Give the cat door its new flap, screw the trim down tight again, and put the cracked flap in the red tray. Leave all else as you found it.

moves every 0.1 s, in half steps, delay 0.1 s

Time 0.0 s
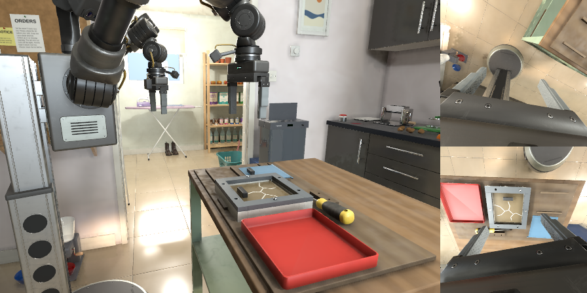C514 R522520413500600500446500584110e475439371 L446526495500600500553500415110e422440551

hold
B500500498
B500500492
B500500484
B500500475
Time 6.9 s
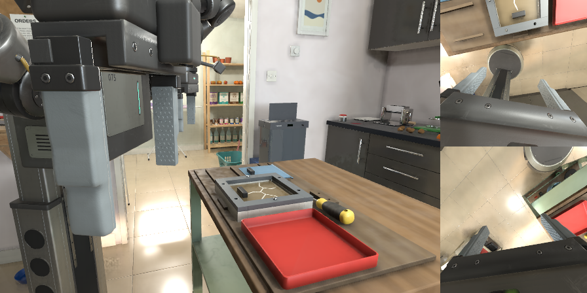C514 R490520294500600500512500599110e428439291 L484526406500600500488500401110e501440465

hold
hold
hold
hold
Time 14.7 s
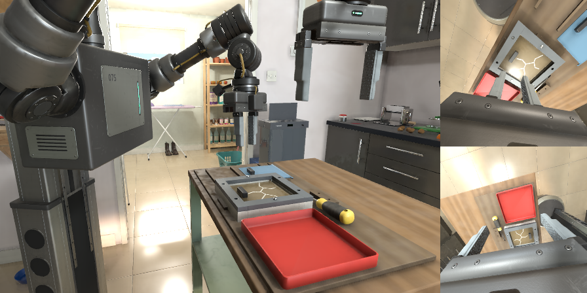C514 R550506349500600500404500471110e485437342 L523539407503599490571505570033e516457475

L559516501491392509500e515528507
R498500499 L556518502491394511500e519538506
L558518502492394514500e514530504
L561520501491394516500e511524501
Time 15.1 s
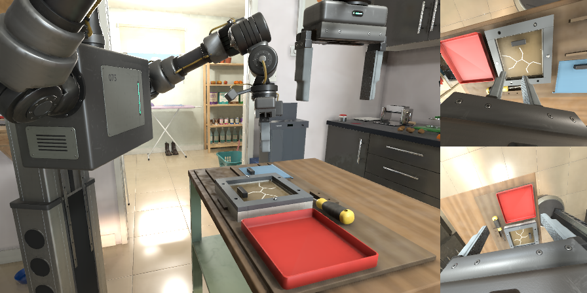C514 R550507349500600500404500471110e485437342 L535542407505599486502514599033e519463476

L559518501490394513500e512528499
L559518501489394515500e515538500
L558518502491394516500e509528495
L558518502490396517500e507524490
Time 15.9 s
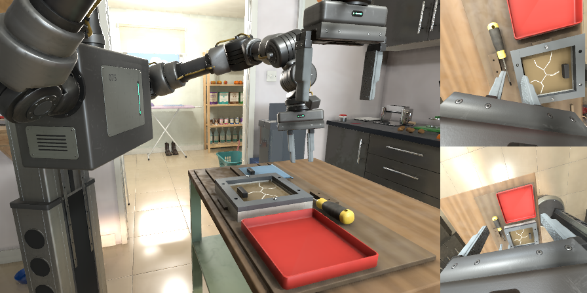C514 R550507349500600500404500471110e485437342 L560550408507598480400508506033e523475474

L524508500494456508500
L512502499497478503500
hold
L500498500500498500500
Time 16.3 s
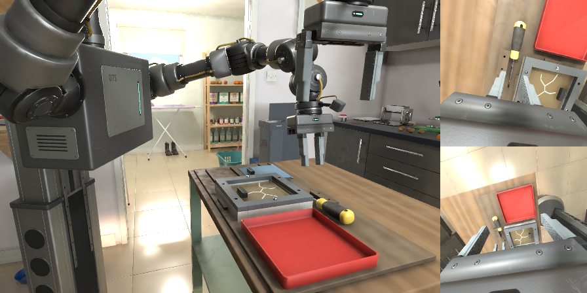C514 R550507349500600500404500471110e485437342 L566552408507597478405500469033e523478472

hold
hold
L501510498500500500479
L502522496
L501542492500498500500
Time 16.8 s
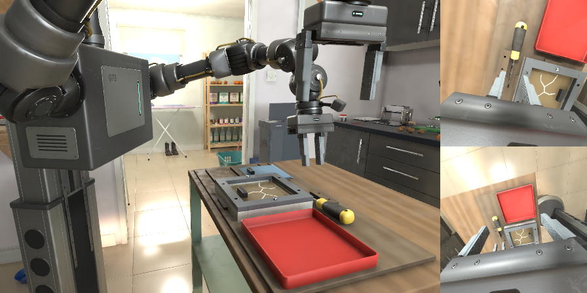C514 R550507349500600500404500471110e485437342 L566552408507597478405500468033e523479471

L503556488
L502566486500498500500
L502564486
L501550487
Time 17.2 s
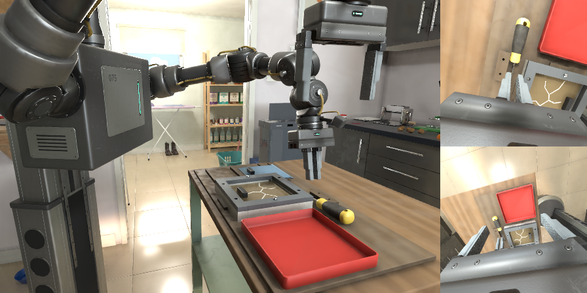C514 R550507349500600500404500471110e485437342 L566563406507597478406500467012e524486469

L501530494500498500500
L501514498
hold
hold
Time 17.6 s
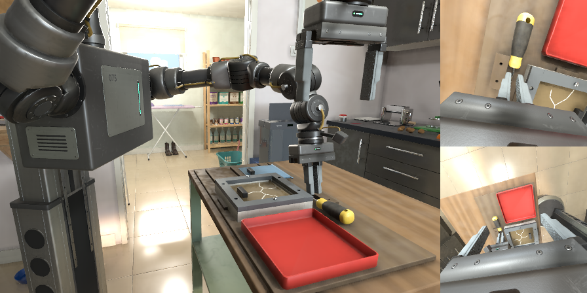C514 R550507349500600500404500471110e485437342 L567570404507597479406500466012e524491467

hold
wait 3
L499504497499502497500
L500510496499504497500
L500514496
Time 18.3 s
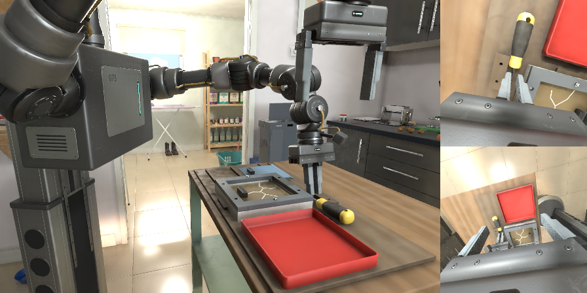C514 R550507349500600500404500471110e485437342 L567571404508597478406500467012e525491467

L502514496
L500518496
L500520496
L502518496
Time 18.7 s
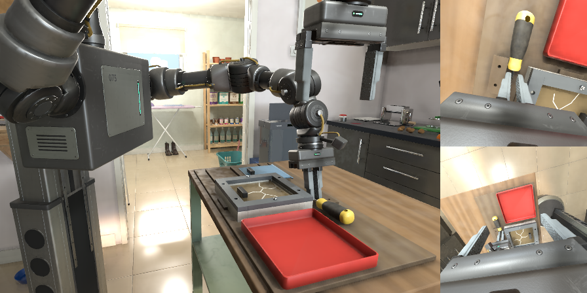C514 R550507349500600500404500471110e485437342 L567574403508597478405501468013e524493466

L502514496
hold
hold
L500502500500500500488
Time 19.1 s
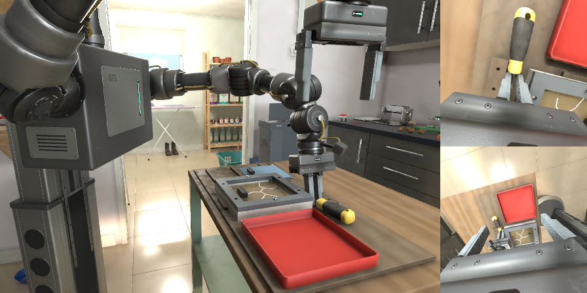C514 R550507349500600500404500471110e485437342 L567576402508597478405500468012e524495465

hold
hold
hold
L502500501
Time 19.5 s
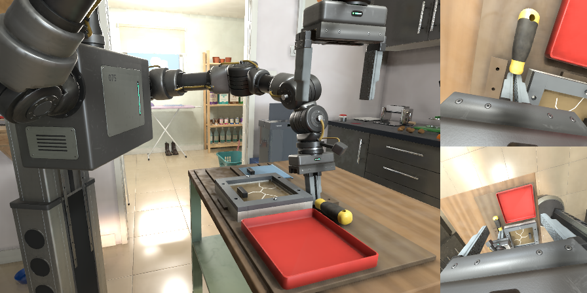C514 R550507349500600500404500471110e485437342 L567576402508597478405500468005e524495465

L502490501
L502476501
L500452500
L494432499498500499500
L485418493490500498500e502444534
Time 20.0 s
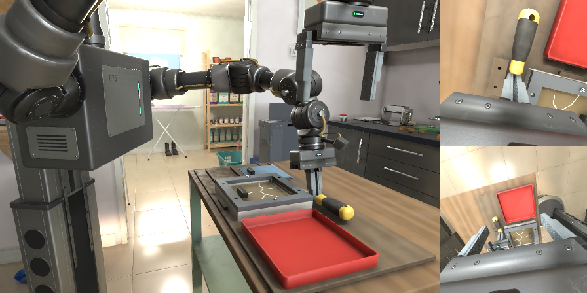C514 R550507349500600500404500471110e485438342 L567572402508597478405500468005e524492465

R499500502500500500460 L473418488480500495500e509452563
R499502508505500502460 L452426476466502489500e516480604
R496506518515498505460 L435436468454502486500
R491512533533498510500 L424442463444504483500
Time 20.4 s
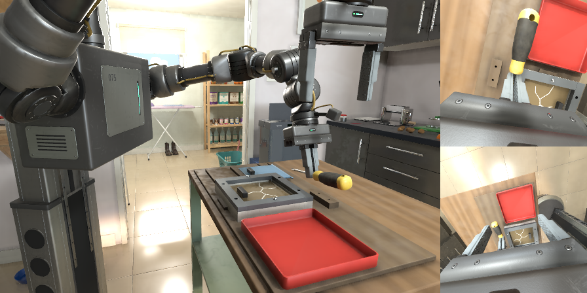C514 R550507349499600502404500471091e485438342 L562556399512593466405501468005e526484478

R487518543546500514500 L422444460441504484500
R485522548554500516500 L422448460442502482500
R484520550558500518500 L427452462448502485500
R486518551558500518500 L446464473461502489500
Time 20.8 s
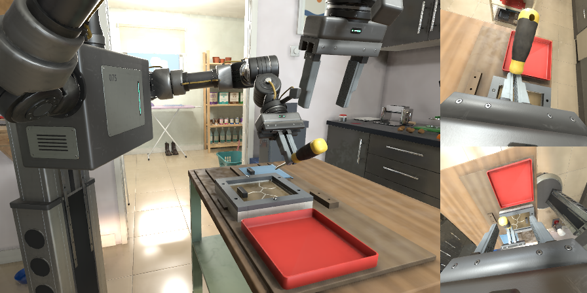C514 R548510358491595529404500470066e487444333 L547545392522571433405501469005e528493500

R487514547554500516500 L465476484475502493500
R491510535541498512500 L485488493486500496500
R493506521527500508500 L493496497
R497502512514500504500
